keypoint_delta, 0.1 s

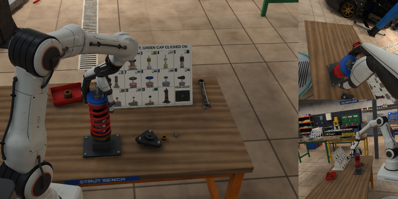R -176 915 1105, 4 98 -19, -75 15 64, 108, tips 21 2 176, 33 131 179, 9 131 178, -14 57 94, -30 56 84. Base. Camera 1861, 1 63 78, 100 -2 0

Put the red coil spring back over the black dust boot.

R500501499503499497496501502t500500500i500500500m500500500r499500503l500500500 B500500500
